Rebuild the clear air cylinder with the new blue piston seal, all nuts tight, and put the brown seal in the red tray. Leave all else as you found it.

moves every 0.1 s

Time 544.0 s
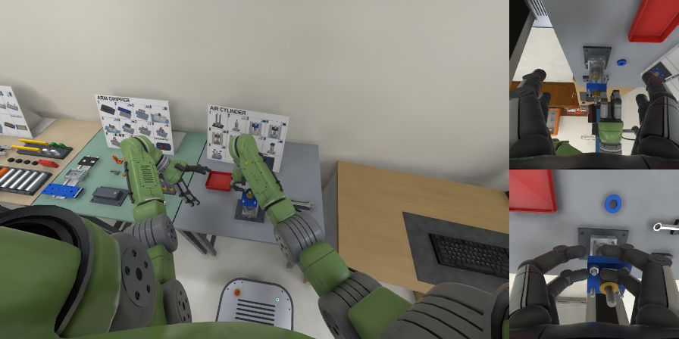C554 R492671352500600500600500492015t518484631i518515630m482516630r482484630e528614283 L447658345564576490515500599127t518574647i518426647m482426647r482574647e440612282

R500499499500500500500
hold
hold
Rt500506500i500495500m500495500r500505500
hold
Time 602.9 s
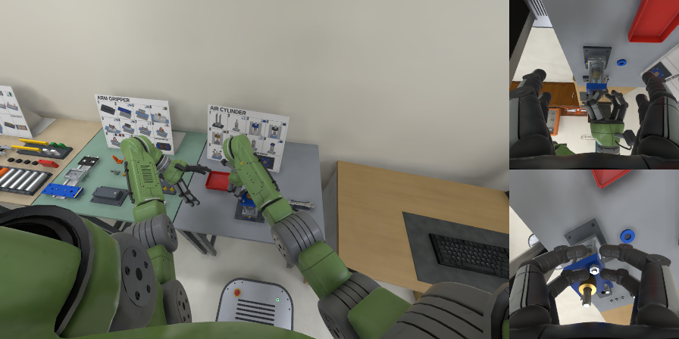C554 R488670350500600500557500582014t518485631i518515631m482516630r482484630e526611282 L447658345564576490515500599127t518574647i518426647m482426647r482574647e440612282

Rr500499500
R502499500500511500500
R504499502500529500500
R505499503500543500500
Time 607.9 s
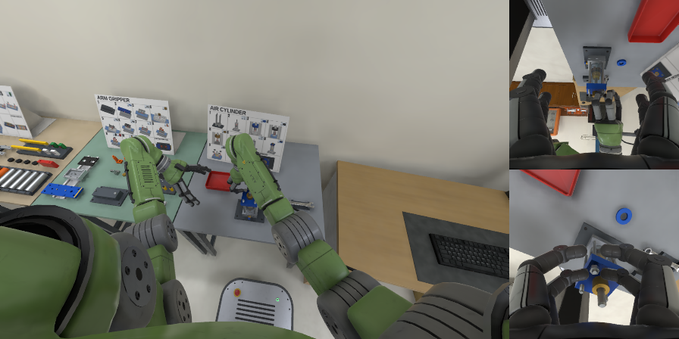C554 R491670351500600501597500526015t518484630i518515630m482516631r482484631e527613283 L447658345564576490515500599127t518574647i518426647m482426647r482574647e440612281

R507499500500538500500
R504500499500519500500
hold
R501499499500500500500
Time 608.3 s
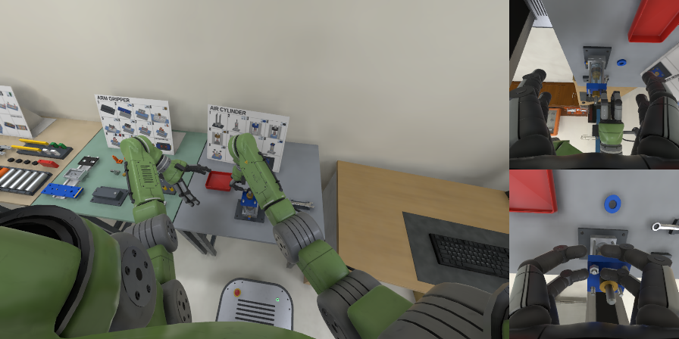C554 R492670352500600500600500492015t518484630i518515630m482516631r482484631e528615283 L447658345564576490515500599127t518574647i518426647m482426647r482574647e440612281

hold
Rt500505500i500495500m500495500r500505500
hold
Ri500495500m500495500r500505500
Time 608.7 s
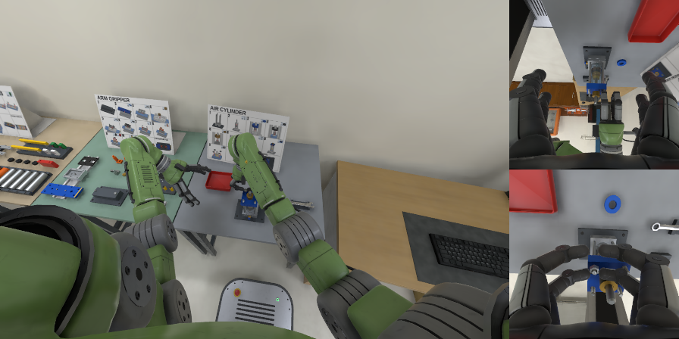C554 R492670352500600500600500492010t518487631i518513631m482514631r482486631e528615283 L447658345564576490515500599127t518574647i518426647m482426647r482574647e440612281

Rt500503500i500495500m500495500r500505500
Rt500503500i500495500m500499500r500500499
R501500498t500503500i500495500r500500499
Rt500504500i500496500
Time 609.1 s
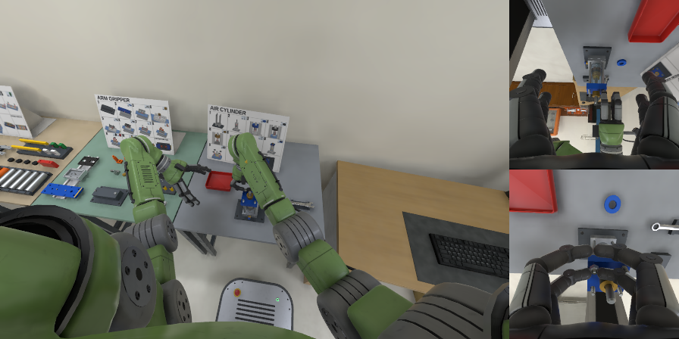C554 R492670352500600500600500492000t518491631i518507631m482511632r482488631e528615283 L447658345564576490515500599127t518574647i518426647m482426647r482574647e440612281

Rt500504500
Rt500501499i500497498m500496498r500504498
Rt500507494i500487491m500486491r500514492
Rt500514488i500477481m500475482r500524483
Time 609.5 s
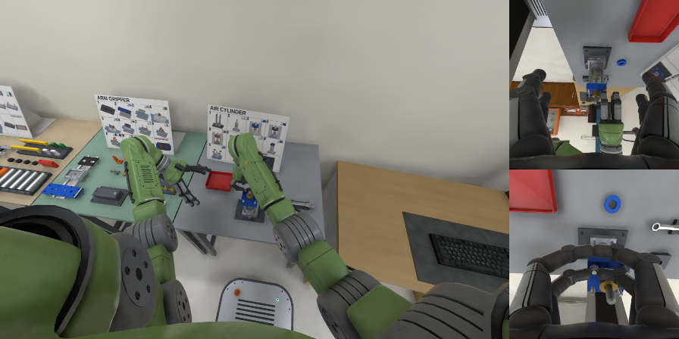C554 R492670352500600500600500492000t518494630i518505630m482511631r482488631e528615283 L447658345564576490515500599127t518574647i518426647m482426647r482574647e440612281

Rt500519484i500472474m500469473r500530475
R499499499500490500500t500518485r500530474
R496499498500471500500
R494499497500457500500
